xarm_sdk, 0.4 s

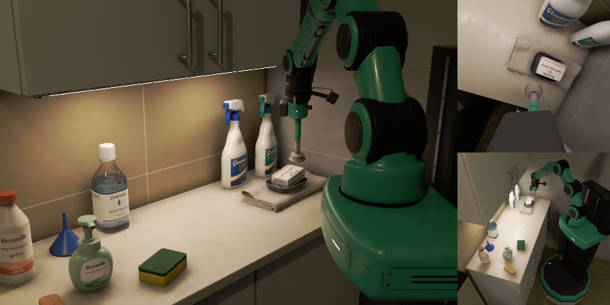R 121 -525 135, -5 -20 -98, -26 -94 20, 40. Camera 316 775 534, -1 -96 -28, -100 1 0
arm.set_servo_cartesian([120.5, -525.2, 135.2, 168.2, -0.2, -15.1])
arm.set_gripper_position(850)

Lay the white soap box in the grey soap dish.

arm.set_servo_cartesian([115.6, -490.9, 150.7, 168.8, 0.0, -15.2])
